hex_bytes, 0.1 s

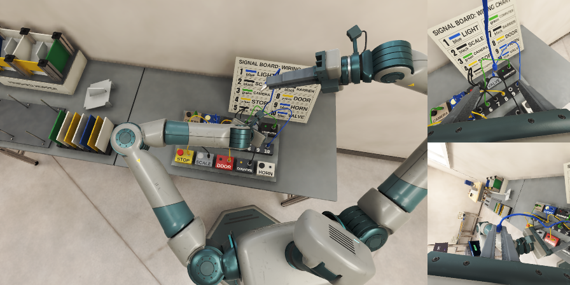R 158 547 375, -85 50 15, 52 85 10, 12. L 163 902 397, 32 82 47, 82 0 -57, 100. Base. Camera 1157, 0 94 35, 100 0 0

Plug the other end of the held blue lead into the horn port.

800800800800800800FFF80080080080080080038A800800800
